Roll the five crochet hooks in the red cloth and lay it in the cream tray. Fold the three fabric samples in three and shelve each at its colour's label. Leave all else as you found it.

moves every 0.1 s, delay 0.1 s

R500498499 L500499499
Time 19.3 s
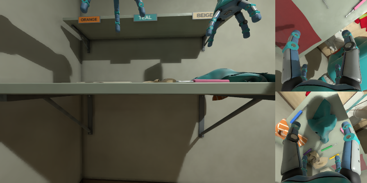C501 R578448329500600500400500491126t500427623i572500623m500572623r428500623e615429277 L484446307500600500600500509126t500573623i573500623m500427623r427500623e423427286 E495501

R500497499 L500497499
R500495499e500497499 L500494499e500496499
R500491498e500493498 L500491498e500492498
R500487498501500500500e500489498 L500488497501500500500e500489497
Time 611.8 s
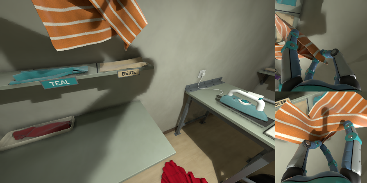C531 R488466341427550546457414526000t500493621i576500622m500504619r424500622e594467313 L444451317487531594401489490000t500505620i575500622m500497619r420500620e440506264 E482532

E515479
E536449
E557419
E568402
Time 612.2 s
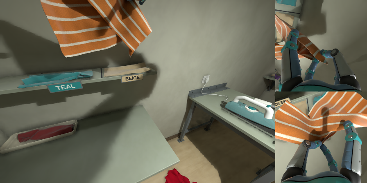C527 R494468340429550550459414528000t500493621i576500622m500504619r424500622e599469307 L449453320492530595401489496000t500505620i575500622m500497619r420500620e442508266 E485527

E565406
E548432
hold
hold
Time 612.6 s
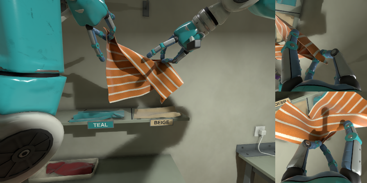C505 R526478336445550567468414539000t500493621i576500622m500504619r424500622e617479276 L477463328518530593403489523000t500505620i575500622m500497619r420500620e455518278 E501505

hold
hold
hold
hold
R500498499500499500500
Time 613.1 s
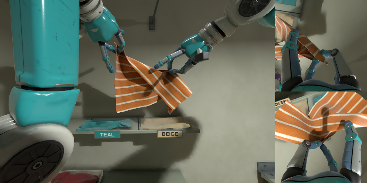C502 R530479335448550569469414540000t500493621i576500622m500504619r424500622e619480271 L481464329522530593404489527000t500505620i575500622m500497619r419500620e457519280 E503502

R500499501501498501500 L500497498499502500500
R500500504501496501500 L501496497499505500500
R499501507501493501500 L501496496499508501500e494496505
R498503509501491501500 L501496495498510501500e489495508
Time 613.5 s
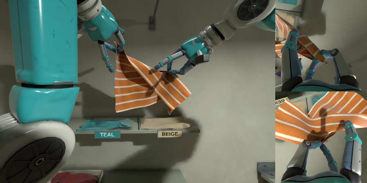C502 R530480336444549567468413538000t500493621i576500622m500504619r424500622e619481271 L481464328527531591406489532000t500505620i575500622m500497619r419500620e458518280 E503502

R498504509501490501500 L501496494498511500500e493495506
R497504508502490502500 L503495494499512500500e494496505
R497505507502489502500 L504495493499512500500e472493514
R496506506502489501500 L503495493499511500500e469492514
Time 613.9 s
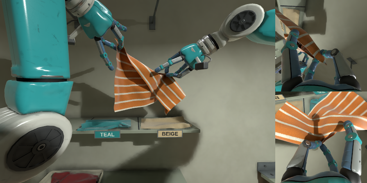C502 R529482340434546559465411531000t500493621i576500622m500504619r424500622e619484271 L483463326542534585413489547000t500505620i575500622m500497619r419500620e454516283 E503502

R494507505501489501500 L502496493499511501500e480494508
R494507503501489502500 L504496492499511501500e487496505
R495508500502489502500 L506497491499510501500e486496505
R494510499502489501500 L505497491499510501500m500527474e486496505
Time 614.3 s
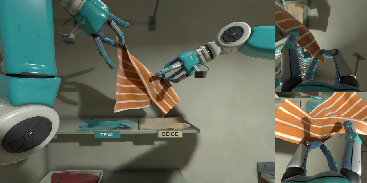C502 R526486342424544547463410523000t500493621i576500622m500504619r424500622e617489272 L485462323554536576421489561000t500505620i575500622m500497619r419500620e444514287 E503502

R491510499501489501500 L505496492500510501500e489496504
R488511498501489502500 L506496492500509500500e493496503
R487512497501489502500 L508497491499509500500e495496502
R487512496501489501500 L509497491499508501500e496496502
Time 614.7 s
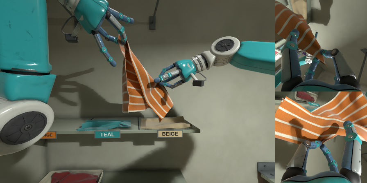C502 R522491342416541535462409515000t500493621i576500622m500504619r424500622e613495273 L488461320563537568431488571000t500505620i575500622m500497619r419500620e439512289 E503502

R486511495501490501500 L508497492499507501500e496495502
R485512495500491502500 L507497492499507501500e495496503
R486512495500492502500 L507497491499506501500e497495503
R487512494500492501500 L508497492499505501500e498495502
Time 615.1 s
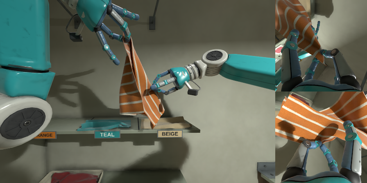C502 R515497340411539522462408509000t500493621i576500622m500504619r424500622e608500276 L491461316570539560439489578000t500505621i575500622m500497618r419500620e437510290 E503502

R489508494500494501500 L507497493499504501500e496495502
R492505495500495501500 L505498494500503501500e494496502
R496502497
hold
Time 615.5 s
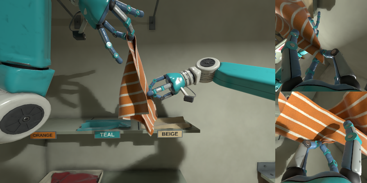C502 R511501338408538514463407506000t500493621i576500622m500504619r424500622e603504277 L494461314572540556443488581000t500505621i575500622m500497618r419500620e436508291 E503502

hold
hold
hold
hold
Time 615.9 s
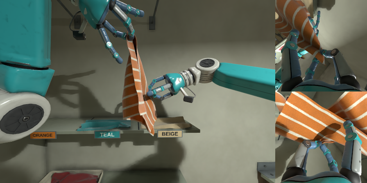C502 R511502338408538514463407506000t500493621i576500622m500504619r424500622e603505277 L494461314572540556443488581000t500505621i575500622m500497618r419500620e435508291 E503502

hold
hold
hold
hold
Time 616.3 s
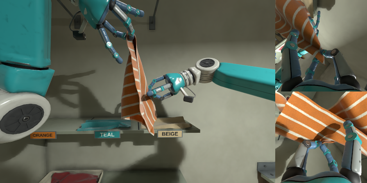C502 R511501338408538514463407506000t500493621i576500622m500504619r424500622e603505277 L494461314572540556443489581000t500505621i575500622m500497618r419500620e435508291 E503502

hold
hold
hold
hold
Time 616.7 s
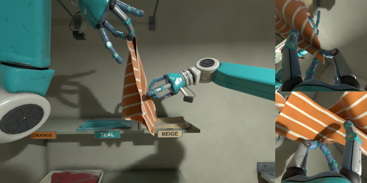C502 R511501338408538514463407506000t500493621i576500622m500504619r424500622e603505277 L494461314572540556443489581000t500505621i575500622m500497618r419500620e435508291 E503502

hold
hold
hold
hold
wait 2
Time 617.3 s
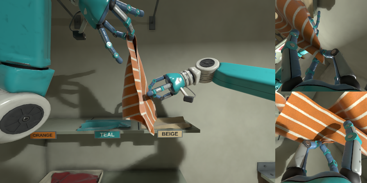C502 R511501338408538514463407506000t500493621i576500622m500504619r424500622e603505277 L494461314572540556443489581000t500505621i575500622m500497618r418500620e435508291 E503502

hold
hold
hold
hold
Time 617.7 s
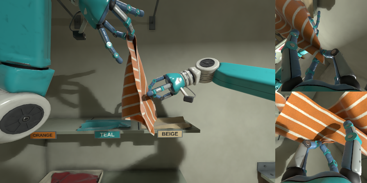C502 R511501338408538514463407506000t500493621i576500622m500504619r424500622e603505277 L494461314572540556443489581000t500505621i575500622m500497618r418500620e435508291 E503502

hold
R500503497
R501508495t500523482
R503509495t500517488i505500498m500479484r495500498
R505506496t500503497i514500492m500496497r486500492
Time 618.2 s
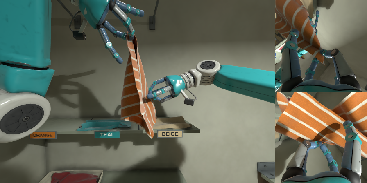C502 R511504337408538514463407506000t500493621i576500621m500504619r424500622e604506276 L494461314572540556443489581000t500505621i575500622m500497618r418500619e435508291 E503502

R505503498t500485502i516500490m500517504r485500491
R505501498t500491502i514500491m500512504r484500489
R513502496499504502500t500482503i511500492m500522505
R521504494497507504500t500491501m500513502
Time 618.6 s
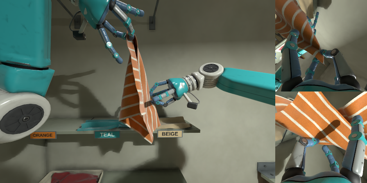C502 R514506336408537514463407506018t500483623i592500612m500515622r408500612e605508275 L494461314572540556443489581000t500505621i575500622m500497618r418500619e435508291 E503502

R524505491496509506500t500494500m500508501
R523504490495511508500i501500499r499500499e524511476 L501498498
R519504489495511508500e523510475
R515504489495511508500e519509477
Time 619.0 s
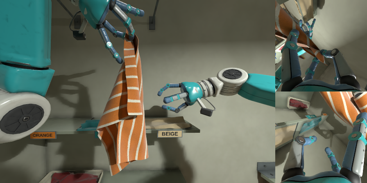C502 R524509334408530526474405517035t500476623i596500609m500524623r404500609e614512266 L494461314572540556443489581000t500505621i575500622m500497618r418500619e435508291 E503502

R510505488494511508500
R505506488494511509500
R502506487495511509500
R502506487495511509500
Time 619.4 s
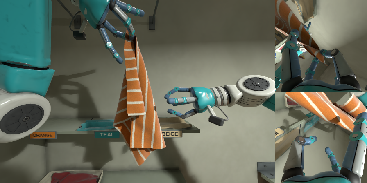C502 R528512329411521539490405529035t500476623i596500608m500525623r404500609e622516256 L494461314572540556443489581000t500505621i575500622m500497618r418500619e435508291 E503502

R502506487495510510500
R502507486495510510500
R501506486496509510500
R500506485496508511500m500499500
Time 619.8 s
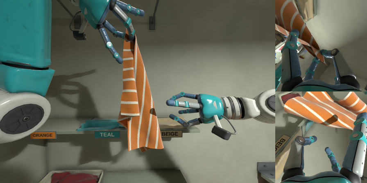C502 R529515324415512552509407536035t500476623i596500608m500525623r404500609e626519248 L494461314572540556443489581000t500505621i575500622m500497618r418500619e435508291 E503502

R500507485496508512500
R501507485497508513500
R501508484497508513500
R500508485497507512500
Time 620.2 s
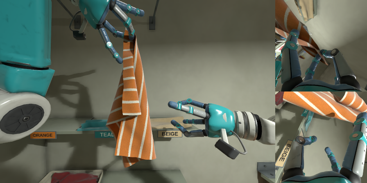C502 R530518318421500561530413538035t500476623i596500608m500524623r404500609e622533237 L494461314572540556443489581000t500505621i575500622m500497618r418500619e435508291 E503502

R500506488498506510500
R501504491499504508500
R501502495499502504500
hold
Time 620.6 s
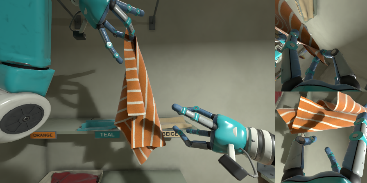C502 R530521314427491567545419538034t500476623i596500608m500524623r404500609e614545224 L494461314572540556443489581000t500505621i575500622m500497619r417500619e436508291 E503502

hold
hold
hold
hold
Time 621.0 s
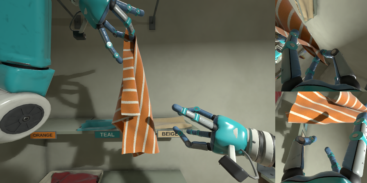C502 R530522314427491568545419538034t500476623i596500608m500524623r404500609e613546224 L494461314572540556443489581000t500505621i575500622m500497619r417500619e435508291 E503502

hold
hold
hold
hold
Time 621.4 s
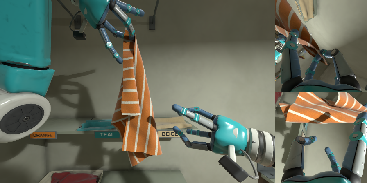C502 R530522314427491568545419538034t500476623i596500608m500524623r404500609e613546224 L494461314572540556443489581000t500505621i575500622m500497619r417500619e435508291 E503502

hold
hold
hold
hold
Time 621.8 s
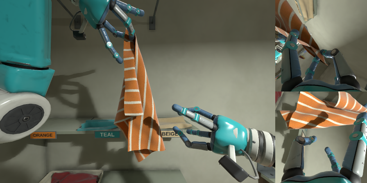C502 R530522314427491568545419538034t500476623i596500608m500524623r404500609e613546224 L494461314572540556443489581000t500505621i575500622m500497619r417500619e435508291 E503502

hold
hold
hold
hold
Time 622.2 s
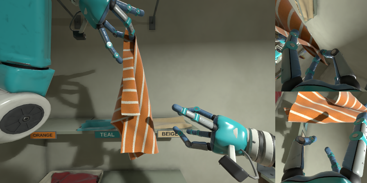C502 R530522314427491568545419538034t500476623i596500608m500524623r404500609e613546224 L494461314572540556443489581000t500505621i575500622m500497619r417500619e435508291 E503502

hold
hold
hold
hold
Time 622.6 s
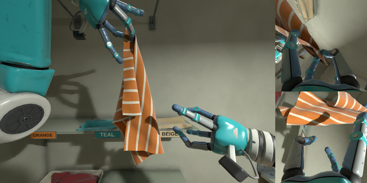C502 R530522314427491568545419538034t500476623i596500608m500524623r404500609e613546224 L494461314572540556443489581000t500505621i575500622m500497619r417500619e435508291 E503502

hold
hold
hold
hold
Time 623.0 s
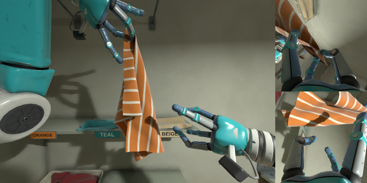C502 R530522314427491568545419538034t500476623i596500608m500524623r404500609e613546224 L494461314572540556443489581000t500505621i575500622m500497619r417500619e435508291 E503502

hold
hold
hold
hold
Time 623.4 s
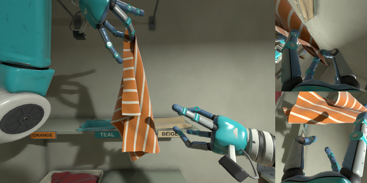C502 R530522314427491568545419538034t500476623i596500608m500524623r404500609e613546224 L494461314572540556443489581000t500505621i575500622m500497619r417500619e435508291 E503502

hold
hold
hold
hold
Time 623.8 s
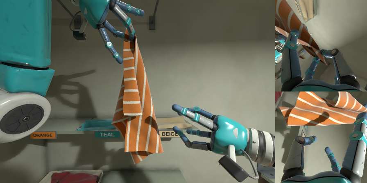C502 R530522314427491568545419538034t500476623i596500608m500524623r404500609e613546224 L494461314572540556443489581000t500505621i575500622m500497619r417500619e435508291 E503502

hold
hold
hold
hold
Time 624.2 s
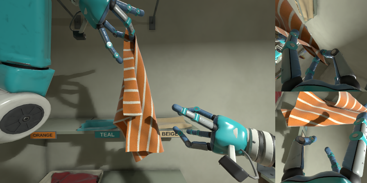C502 R530522314427491568545419538034t500476623i596500608m500524623r404500609e613546224 L494461314572540556443489581000t500505621i575500622m500497619r417500619e435508291 E503502

hold
hold
hold
hold
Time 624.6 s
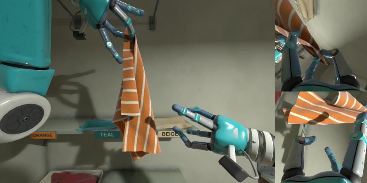C502 R530522314427491568545419538034t500476623i596500608m500524623r404500609e613546224 L494461314572540556443489581000t500505621i575500622m500497619r417500619e435508291 E503502

hold
hold
hold
hold
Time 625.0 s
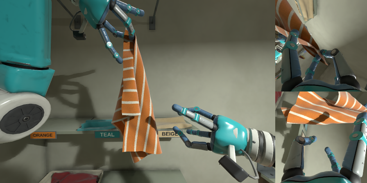C502 R530522314427491568545419538034t500476623i596500608m500524623r404500609e613546224 L494461314572540556443489581000t500505621i575500622m500497619r417500619e435508291 E503502

hold
hold
hold
hold
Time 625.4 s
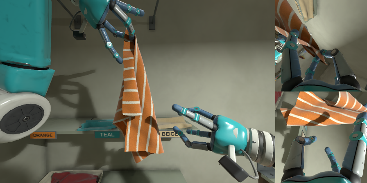C502 R530522314427491568545419538034t500476623i596500608m500524623r404500609e613546224 L494461314572540556443489581000t500505621i575500622m500497619r417500619e435508291 E503502

hold
hold
hold
hold
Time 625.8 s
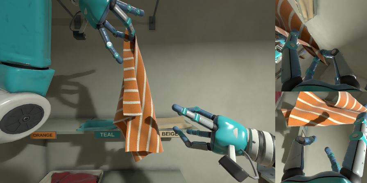C502 R530522314427491568545419538034t500476623i596500608m500524623r404500609e613546224 L494461314572540556443489581000t500505621i575500622m500497619r417500619e435508291 E503502

hold
hold
hold
hold
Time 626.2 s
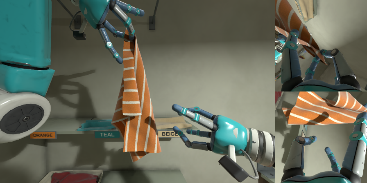C502 R530522314427491568545419538034t500476623i596500608m500524623r404500609e613546224 L494461314572540556443489581000t500505621i575500622m500497619r417500619e435508291 E503502

hold
hold
hold
hold
hold
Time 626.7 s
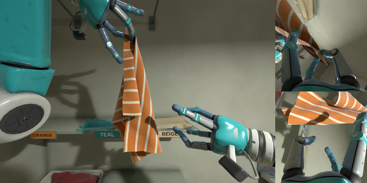C502 R530522314427491568545419538034t500476623i596500608m500524623r404500609e613546224 L494461314572540556443489581000t500505621i575500622m500497619r417500619e435508291 E503502

hold
hold
hold
hold
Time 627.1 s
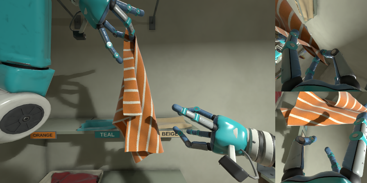C502 R530522314427491568545419538034t500476623i596500608m500524623r404500609e613546224 L494461314572540556443489581000t500505621i575500622m500497619r417500619e435508291 E503502

hold
hold
R499499497502502501500 L500498502e495499501
R498500494505504502500m500499500 L501498505e491497502
R497500492507507502500t500501500m500499500 L501498507e490497502
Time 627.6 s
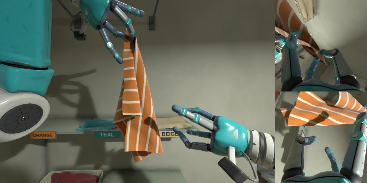C502 R530522313428489569546419536034t500476623i596500608m500524623r404500609e612547223 L494460315572540556443489581000t500505621i575500622m500497619r417500619e435507291 E503502

R497500490509509502500m500500499 L501499509e491497501
R496500490510510502500m500501500 L502499510e491497501
R495500490509510502500m500500499 L503498510e493497501
R495500491509510502500m500500501 L504497510e497497501
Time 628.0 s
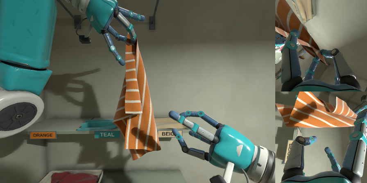C502 R529522310438478576552417518033t500477623i596500608m500523623r404500609e601554213 L495461319572541556443489581000t500505621i575500622m500497619r417500619e431506292 E503502

R494500491509510502500 L505498509e499497501
R493500493509510502500 L505498509e501498501
R493500496509510502500m500498499 L505498509
R492500498508510502500t500501500m500499499 L506498507
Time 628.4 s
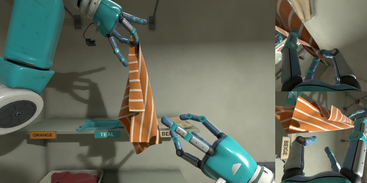C501 R526522307451465580556417499033t500477623i596500608m500523624r404500609e588559204 L497460324572540556443488581000t500505621i575500622m500497619r417500619e430505293 E503502

R492499498508510502500 L507499506
R490498498508511502500 L508498506
R489498499508511501500 L509497505
R488498500508511500500 L509498504
